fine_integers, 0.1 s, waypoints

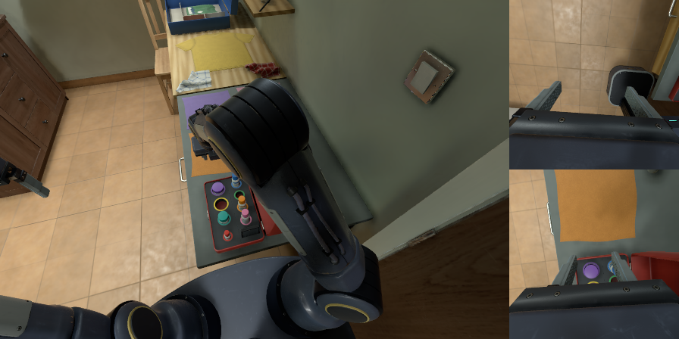R 527 -12 951, 34 -1 -94, -3 -100 0, 58. L 419 460 1073, 0 0 -100, 0 -100 0, 110. Base. Head -15 55. Camera 42 -17 1532, 55 -15 -82, -26 -97 0
52686,-1186,95112,30865,-456,5428,5829,41874,46010,107310,31398,2,-22,11000,0,0,0,-2641,9610

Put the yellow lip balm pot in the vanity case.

58347,-3831,94945,30872,-521,5427,5829,41869,45986,107325,31407,2,-13,11000,-27,2,2,-2685,9600
